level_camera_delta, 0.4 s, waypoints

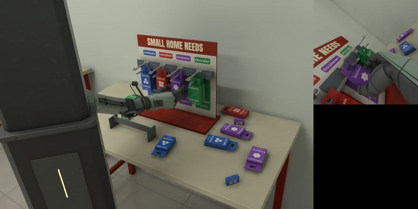R 42 589 1250, 53 0 85, 85 1 -53, 52, tips 19 19 149, 31 90 150, 8 90 150, -13 52 68. Base. Camera 1522, -4 47 88, 100 9 0

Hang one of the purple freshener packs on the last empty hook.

R506501507500500500485t502516498i499492499m499493498r500499500 B500500500
